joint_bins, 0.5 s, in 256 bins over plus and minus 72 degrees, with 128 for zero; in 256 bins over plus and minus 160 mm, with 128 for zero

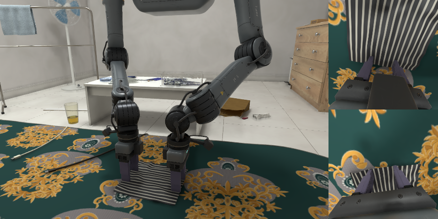R joints 2 0 -30 70 -4 -72 -55, 364 -64 160, 0 0 -100, -100 2 0, 56. L joints 16 15 -47 66 -46 -59 -6, 375 106 161, 0 0 -100, -100 3 0, 56. Torso joints 8. Base. Camera 977 233 584, -92 -26 -29, -27 96 -1

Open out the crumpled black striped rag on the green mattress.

127 128 128 129 128 128 128 98 127 129 128 129 128 128 129 97 128 128 128 128
